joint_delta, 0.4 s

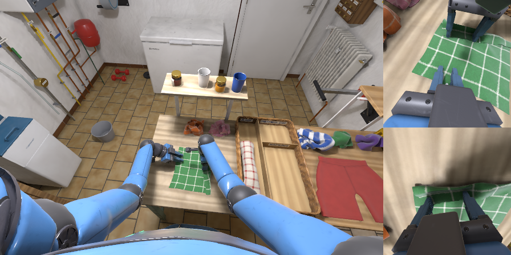R joints -24 23 54 0 -77 102, 514 -20 14, 0 0 -100, -98 -21 0, 75. L joints 8 16 53 48 -73 -104, 521 116 20, 13 -70 -70, -98 -17 -1, 22. Torso joints 802. Base. Head 6 54. Camera 102 8 918, 58 6 -81, 10 -99 0

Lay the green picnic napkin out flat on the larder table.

R532494507500494507500 L499501496498502500500 B500500500
